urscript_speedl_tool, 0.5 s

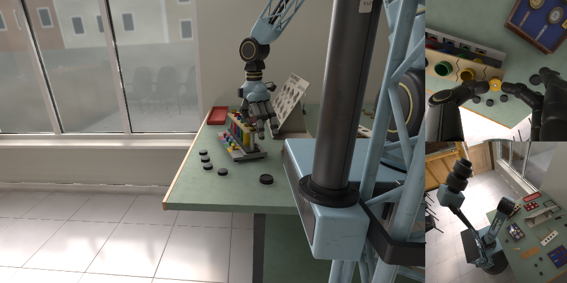R 142 299 879, 0 100 0, 42 0 -91, 21, tips 0 -25 158, 30 97 176, 0 20 160, -30 97 175. Base. Camera 441, -2 38 93, 100 5 0

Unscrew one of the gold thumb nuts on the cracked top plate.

speedl(in_tool([-0.003, -0.002, -0.001, 0.00, 0.00, 1.58]), a=5)
rq_move(205)
set_thumb([0.000, -0.012, 0.001])
set_index([0.000, 0.000, 0.000])
set_middle([0.000, 0.011, 0.001])
set_ring([0.000, 0.000, 0.000])
set_base([0.000, 0.000, 0.000])
